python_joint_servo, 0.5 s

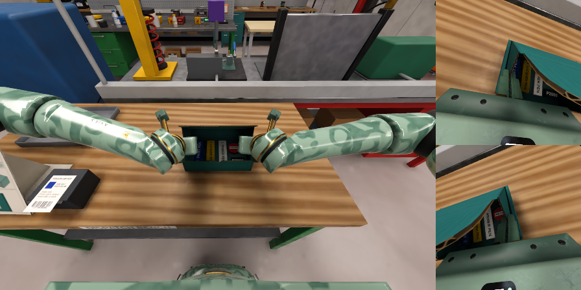R joints 93 36 -102 130 65 -106 138, 489 -114 128, 73 0 -69, -5 -100 -6, 2. L joints 105 32 -114 130 66 -99 144, 486 115 127, 72 0 -69, 5 -100 5, 2. Torso joints 327. Base. Head 0 48. Camera 149 0 501, 66 0 -75, 0 -100 0
right.servo_j([1.624, 0.620, -1.776, 2.263, 1.139, -1.857, 2.413])
right.gripper.move(0.002)
left.servo_j([1.833, 0.562, -1.995, 2.269, 1.146, -1.722, 2.508])
left.gripper.move(0.002)
torso.move(0.327)
base.move(0.000, 0.000, 0.000)
head.move(0.001, 0.843)

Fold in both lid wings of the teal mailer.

right.servo_j([1.510, 0.610, -1.867, 2.293, 0.864, -1.964, 2.563])
right.gripper.move(0.000)
left.servo_j([1.695, 0.546, -2.057, 2.302, 0.908, -1.900, 2.696])
left.gripper.move(0.000)
torso.move(0.328)
